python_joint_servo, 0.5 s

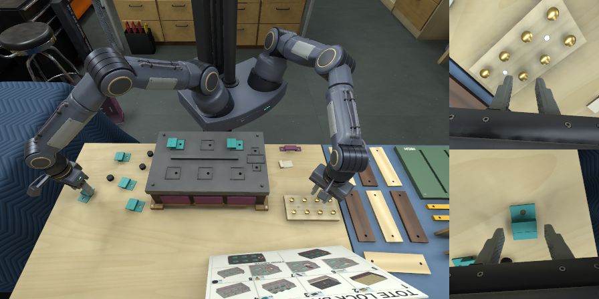R joints 71 40 -28 67 20 57 -44, 100 -742 41, 0 0 -100, -81 -59 0, 58. L joints -21 80 19 37 -38 77 -42, 608 -83 62, 0 0 -100, -99 -16 0, 33. Torso joints 530. Base. Camera 692 -527 770, -49 33 -81, 57 82 -1
right.servo_j([1.231, 0.691, -0.480, 1.177, 0.358, 0.996, -0.767])
right.gripper.move(0.058)
left.servo_j([-0.363, 1.393, 0.335, 0.654, -0.661, 1.339, -0.729])
left.gripper.move(0.033)
torso.move(0.530)
base.move(0.000, 0.000, 0.000)

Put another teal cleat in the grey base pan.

right.servo_j([1.247, 0.735, -0.462, 1.169, 0.371, 0.961, -0.786])
right.gripper.move(0.018)
